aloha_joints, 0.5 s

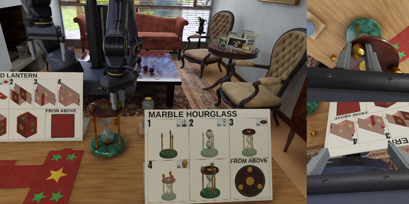R joints -37 9 -4 112 -18 70 41, 349 -93 348, 0 0 -100, 0 -100 0, 110. L joints -33 37 -40 100 4 49 43, 485 201 211, 0 0 -100, 72 -70 0, 24. Torso joints 580. Base. Camera 1221 332 615, -89 0 -46, -2 100 3
[-0.582, 0.646, -0.700, 1.753, 0.065, 0.847, 0.745, 0.22, -0.642, 0.165, -0.064, 1.948, -0.308, 1.230, 0.710, 1.00, 0.580, 0.000, 0.000, 0.000]

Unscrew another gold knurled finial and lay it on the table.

[-0.690, 0.713, -0.866, 1.753, 0.229, 0.863, 1.295, 0.00, -0.642, 0.164, -0.064, 1.948, -0.308, 1.230, 0.709, 1.00, 0.580, 0.000, 0.000, 0.000]
